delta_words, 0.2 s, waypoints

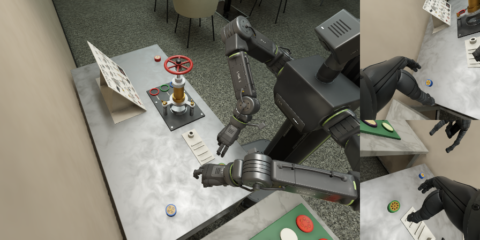R 192 740 410, 0 100 0, -70 1 -72, 65, tips 12 1 105, 20 78 105, 5 78 106, -8 34 56, -17 32 50. L 101 645 243, 1 100 0, 94 0 -34, 78, tips 13 6 104, 20 -84 105, 5 -85 105, -9 -34 55, -18 -33 50. Base. Camera 916, 0 80 60, 100 0 0

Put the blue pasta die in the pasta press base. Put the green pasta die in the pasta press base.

R right 4 down 54 near 13 cw 2 close 1t500501500i500500500m500499500r500500499l500500500 L left 29 down 23 near 17 ccw 11 close 2t500499500i500500500m500500500r500501500l500500500 B500500500
